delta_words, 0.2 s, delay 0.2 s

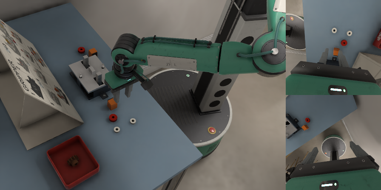R -63 672 1048, 0 100 0, -25 0 97, 110. L 28 809 614, 0 100 0, -81 0 -58, 33. Base. Camera 889, 9 79 61, 99 -12 0

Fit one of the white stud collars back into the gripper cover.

R right 0 tipaway 0 L right 42 down 36 near 46 tipaway 0 B500500500
